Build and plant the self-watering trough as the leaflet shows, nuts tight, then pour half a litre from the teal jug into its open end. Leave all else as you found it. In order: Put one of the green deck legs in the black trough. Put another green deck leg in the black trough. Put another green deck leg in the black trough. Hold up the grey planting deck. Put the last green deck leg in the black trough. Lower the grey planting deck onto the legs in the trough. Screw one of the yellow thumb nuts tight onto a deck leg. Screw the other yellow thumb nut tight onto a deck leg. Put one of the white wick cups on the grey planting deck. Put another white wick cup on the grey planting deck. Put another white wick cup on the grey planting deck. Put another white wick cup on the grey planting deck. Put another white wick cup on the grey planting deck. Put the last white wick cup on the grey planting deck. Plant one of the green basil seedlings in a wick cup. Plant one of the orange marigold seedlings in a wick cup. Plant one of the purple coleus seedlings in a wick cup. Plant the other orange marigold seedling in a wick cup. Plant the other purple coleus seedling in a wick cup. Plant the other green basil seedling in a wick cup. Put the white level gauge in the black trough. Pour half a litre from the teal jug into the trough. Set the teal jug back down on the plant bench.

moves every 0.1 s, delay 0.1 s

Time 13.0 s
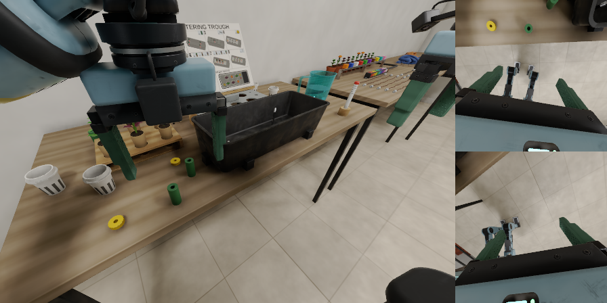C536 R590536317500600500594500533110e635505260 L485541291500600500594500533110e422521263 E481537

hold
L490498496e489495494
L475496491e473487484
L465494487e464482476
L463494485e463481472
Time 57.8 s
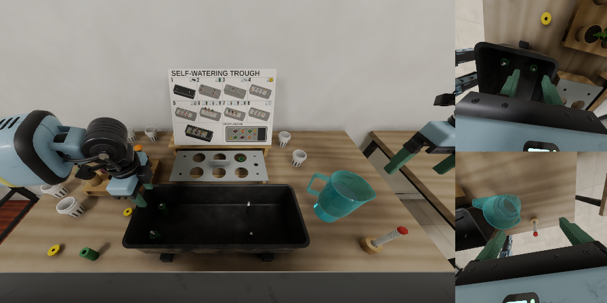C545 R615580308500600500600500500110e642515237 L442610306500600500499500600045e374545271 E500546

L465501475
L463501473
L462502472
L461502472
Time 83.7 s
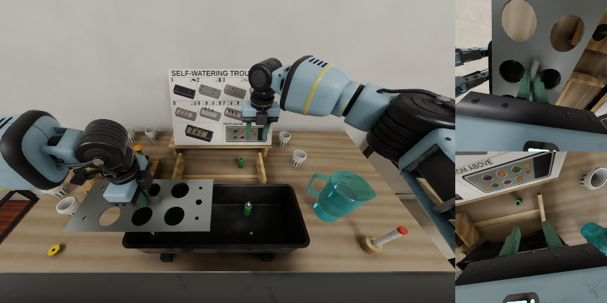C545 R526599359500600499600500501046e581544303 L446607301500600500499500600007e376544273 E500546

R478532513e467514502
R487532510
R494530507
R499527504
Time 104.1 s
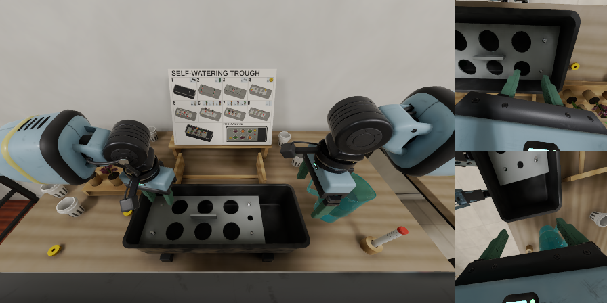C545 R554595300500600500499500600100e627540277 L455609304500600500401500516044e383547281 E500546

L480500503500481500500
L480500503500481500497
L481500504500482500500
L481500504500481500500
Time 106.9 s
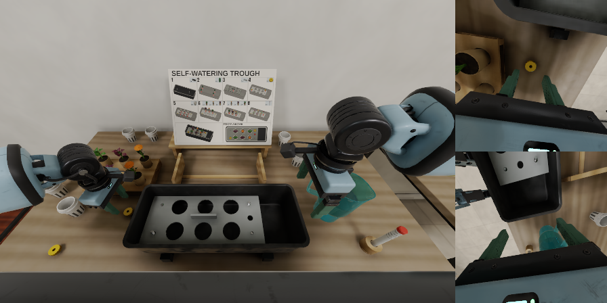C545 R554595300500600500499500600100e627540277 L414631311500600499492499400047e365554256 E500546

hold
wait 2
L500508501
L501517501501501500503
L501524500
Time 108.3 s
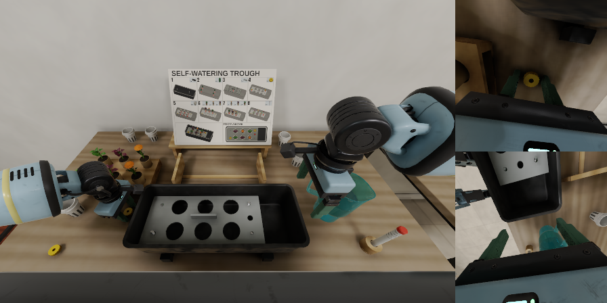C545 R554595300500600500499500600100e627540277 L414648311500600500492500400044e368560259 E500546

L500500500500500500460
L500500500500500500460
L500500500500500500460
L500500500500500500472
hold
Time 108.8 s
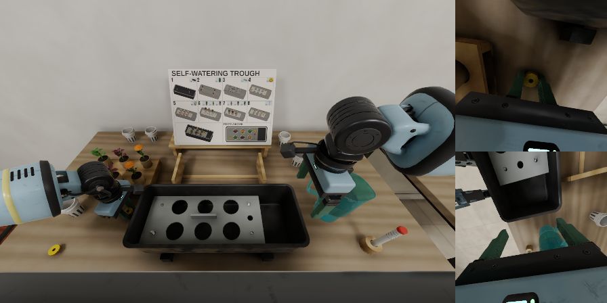C545 R554595300500600500499500600100e627540277 L414648311500600500492500400027e368560259 E500546

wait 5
L500490500
L499480500e496489496
L499470500
L500465499
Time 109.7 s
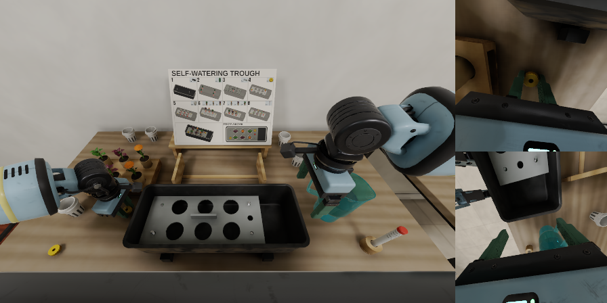C545 R554595300500600500499500600100e627540277 L414645311500600500491500400027e367558258 E500546

L499458500
L498454501
L503453500
L511457499500501500500
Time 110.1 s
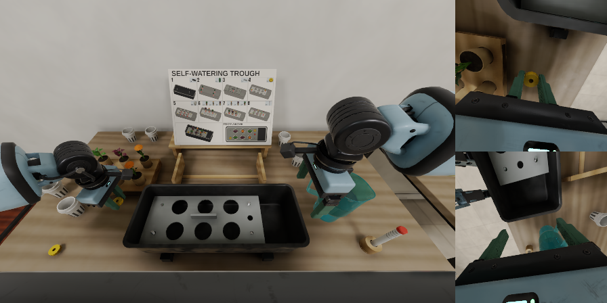C545 R554595301500600500499500600100e627540277 L413626311500600500492500400027e364552254 E500546

L526470499500502500500e506490513
L539485500499502500500
L546494501499503500500
L547499500500503500500
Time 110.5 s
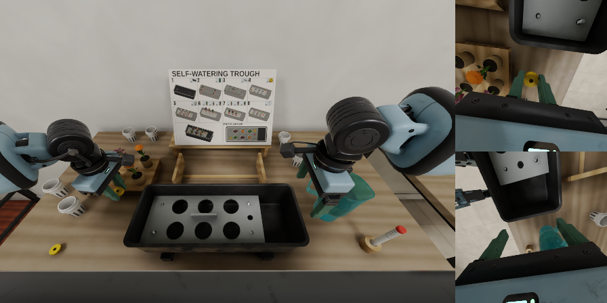C545 R554596301500600500499500600100e627540278 L423613312500600500489500401027e367549260 E500546

L547499500501503500500e522500533
L546500499500502499500
L546501499500503499500
L547501499500503500500
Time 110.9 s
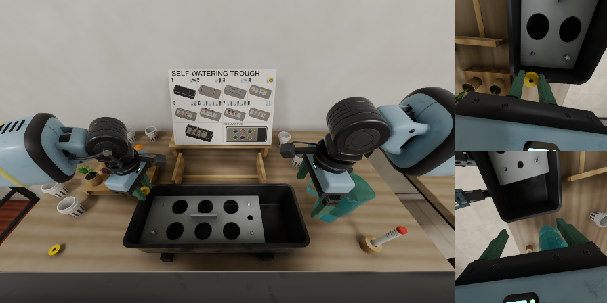C545 R554595300500600500499500600100e627540277 L443612311500600500485500401027e376549274 E500546

L548502499500503500500e534501532
L547501500500503500500
L546501500
L547501499500502499500
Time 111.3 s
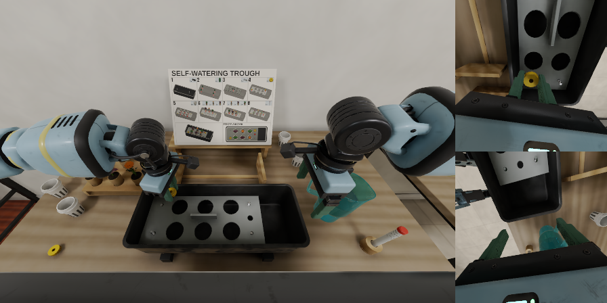C545 R554595300500600500499500600100e627540277 L463613311499600500481500402027e391550287 E500546

L547501499500503499500
L547500500500503500500
L547500501500503500500e543499518
L547501501500503499500
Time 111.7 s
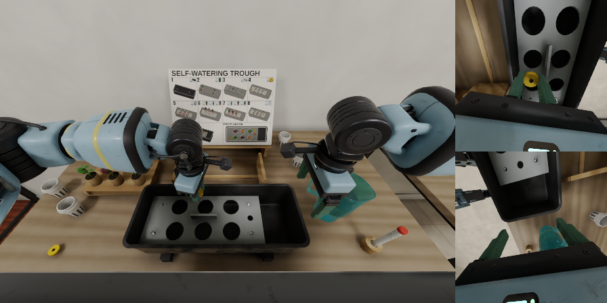C545 R554595300500600500499500600100e627540277 L481613311500600500478500403027e408552297 E500546

L546500500501503499500
L545499500501503500500
L541499500
L537500499500502500500
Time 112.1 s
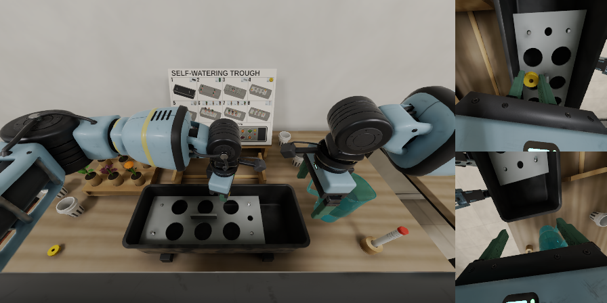C545 R554595300500600500499500600100e627540277 L501613311500600500474500404027e427552302 E500546

L531500499500502499500
L526500499500502499500
L518502500
L512504501
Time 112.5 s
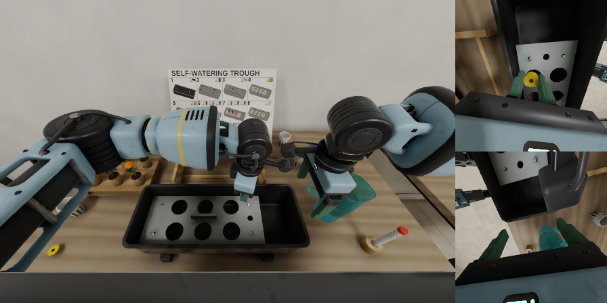C545 R554595300500600500499500600100e627540277 L517613310500600500470500404027e441553303 E500546

hold
L501501500
hold
hold
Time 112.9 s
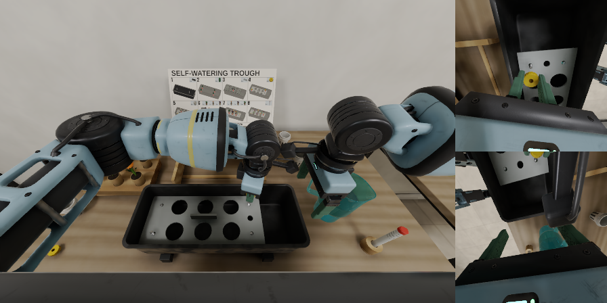C545 R554595300500600500499500600100e627540277 L521614311500600500470500405027e444553303 E500546

L500507500
L500514500
L500516500
L500514500
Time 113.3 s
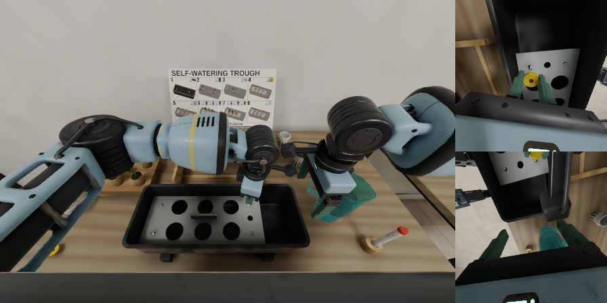C545 R554595300500600500499500600100e627540277 L521618311500600500470500405027e444555303 E500546

L500513501
L500511501
L500508501
L500507500
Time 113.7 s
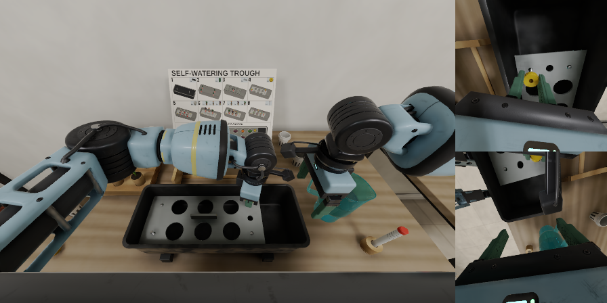C545 R554595300500600500499500600100e627540277 L521623311500600500470500405027e444558303 E500546

hold
hold
hold
L500502500
L500505500
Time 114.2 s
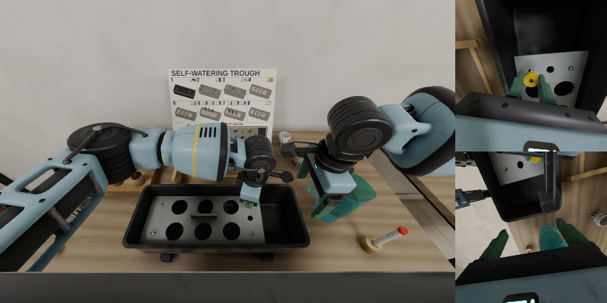C545 R554595300500600500499500600100e627540277 L521624311500600500470500405027e444559302 E500546

L500506500
L500505500
L500505500
L500504500
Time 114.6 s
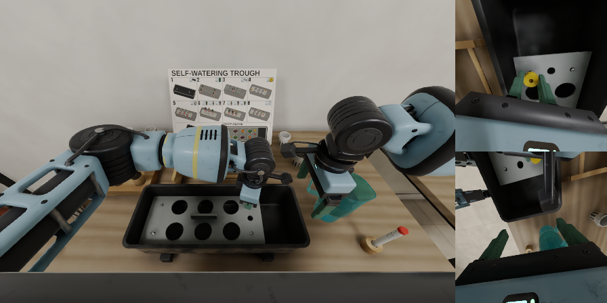C545 R554595300500600500499500600100e627540277 L521626311500600500470500405027e445560302 E500546

hold
L500501500
hold
hold
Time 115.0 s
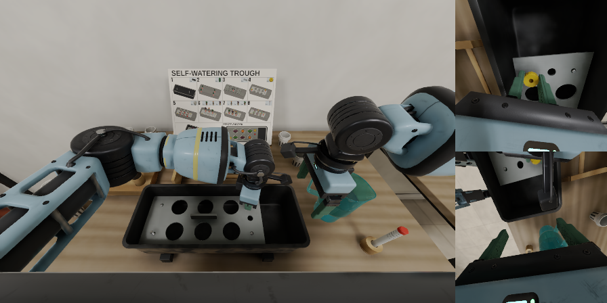C545 R554595300500600500499500600100e627540277 L521627311500600500470500405027e445561302 E500546

L500501500
L501502499
L501502499
L500502500
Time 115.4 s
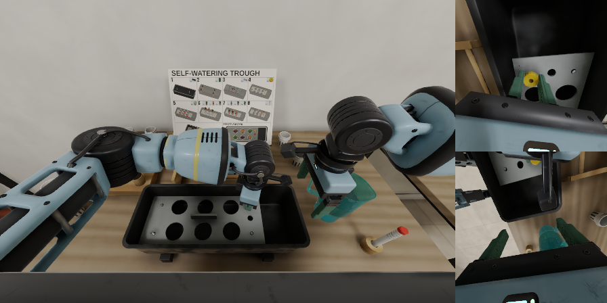C545 R554595300500600500499500600100e627540277 L521628311500600500470500405027e445561302 E500546

hold
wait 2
L500501500
L501502500
L500503500
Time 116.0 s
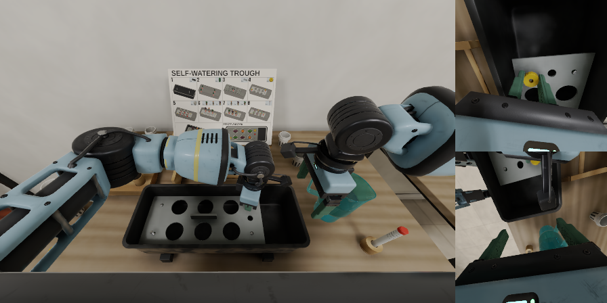C545 R554595300500600500499500600100e627540277 L521629311500600500470500405027e445561302 E500546

L500502500
hold
hold
L500502501500516500500
L499502501500531500500
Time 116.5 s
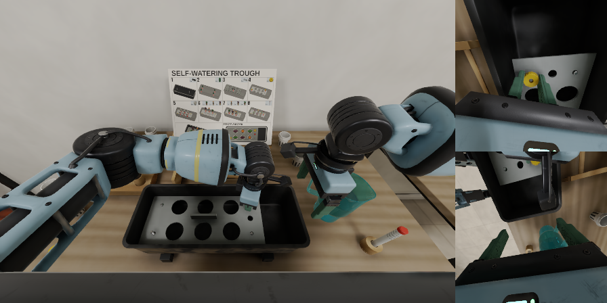C545 R554595300500600500499500600100e627540277 L521629311500600500470500405027e445562302 E500546

L500502501500538500500
L500502501500538501500e502493501
L500502501500538500500
L500503501500538500500
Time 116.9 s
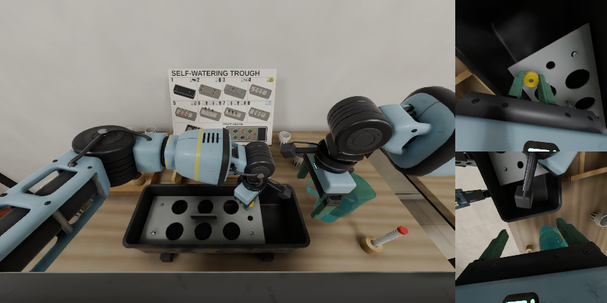C545 R554595300500600500499500600100e627540277 L521629311500600500428500430027e446560302 E500546

L500503501500539500500
L500503501500538500500
L500503501500538500500
L500503501500538500500
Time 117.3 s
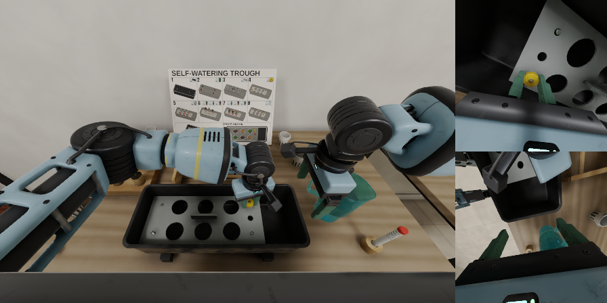C545 R554595300500600500499500600100e628540277 L521629311500600500402500479027e446558303 E500546

L501503501500539500500
L501503501500539500500
L501503501500538500500
L501503501500538500500
